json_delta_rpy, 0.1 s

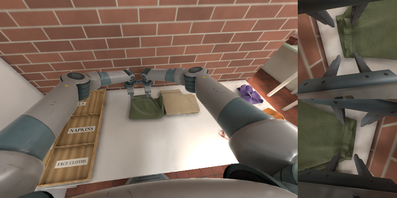R 771 -65 851, 18 0 -98, 98 0 18, 57. L 774 64 848, 18 0 -98, -98 0 -18, 57. Base. Head -7 51. Camera 134 -9 1567, 63 -7 -78, -11 -99 0

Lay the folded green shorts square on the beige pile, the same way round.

{"right": {"position": {"x": 1.5, "y": 0.2, "z": 6.8}, "rotation": {"roll": 0.0, "pitch": -0.8, "yaw": 0.0}, "grip": 0.47}, "left": {"position": {"x": 1.5, "y": 0.0, "z": 6.4}, "rotation": {"roll": 0.1, "pitch": -0.8, "yaw": 0.0}, "grip": 0.47}}
